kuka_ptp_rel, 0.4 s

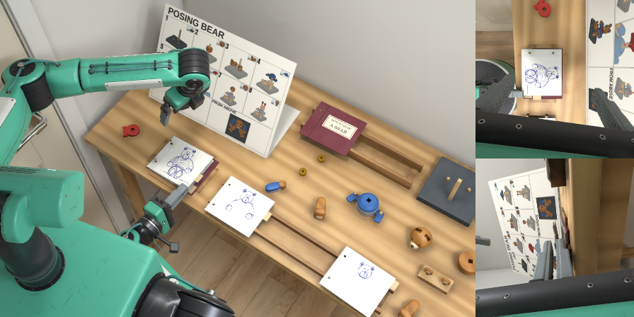R joints 12 -1 -67 73 -81 -80 7, 520 44 22, 97 -26 -1, -3 -7 -100, 5. L joints 78 16 -84 82 68 -105 -50, 642 76 229, 6 29 -95, 92 -39 -6, 110. Torso joints 765. Base. Camera -145 -461 1522, 46 23 -86, 38 -92 -4

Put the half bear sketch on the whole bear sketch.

R: PTP_REL {A1 -2.70, A2 4.38, A3 -1.15, A4 10.41, A5 0.63, A6 -2.07, A7 -5.06}
R: GRIP(7.7)
L: PTP_REL {A1 -0.05, A2 0.01, A3 -0.03, A4 -0.11, A5 -0.03, A6 0.09, A7 -0.09}
